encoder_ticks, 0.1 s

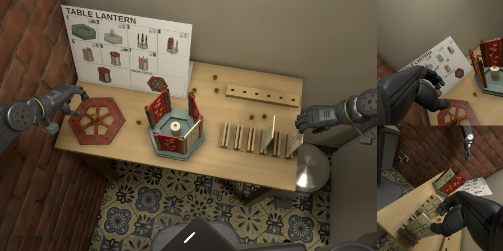R joints 85 80 -112 98 127 -51 -83, 412 -348 212, 0 1 -100, 18 98 1, 24, tips 13 21 104, 18 57 106, 4 58 106, -10 58 102, -23 59 92. L joints 85 72 -107 98 113 -25 -17, 532 298 260, 3 -27 -96, -88 45 -15, 30, tips 12 -18 105, 20 -60 105, 6 -61 105, -8 -34 55, -18 -33 50. Torso joints 879. Base. Camera 151 25 1063, 34 -3 -94, -9 -100 0
3015,2955,774,3165,3496,1469,1099,24,13,21,104,18,57,106,4,58,106,-10,58,102,-23,59,92,3018,2871,831,3158,3329,1767,1851,30,12,-18,105,20,-60,105,6,-61,105,-8,-34,55,-18,-33,50,879,0,0,2048

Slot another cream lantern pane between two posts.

3007,2951,771,3162,3499,1479,1093,24,13,20,104,18,58,106,4,57,105,-10,58,102,-23,59,92,3018,2870,831,3158,3329,1767,1851,29,12,-19,105,20,-60,105,6,-61,105,-8,-33,55,-18,-33,50,879,0,0,2048
